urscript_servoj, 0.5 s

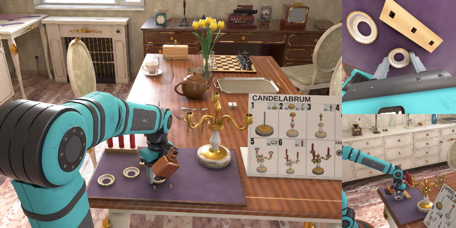R joints 39 -11 129 0 62 121, 403 -272 28, 0 0 -100, 35 -94 0, 55. Camera -440 -2 730, 83 -31 -46, -35 -94 0
servoj([0.6734, -0.1906, 2.2555, 0.0020, 1.0782, 2.1144])
rq_move(127)

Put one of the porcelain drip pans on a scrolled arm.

servoj([0.6725, -0.2126, 2.2153, 0.0013, 1.1406, 2.1157])
rq_move(150)
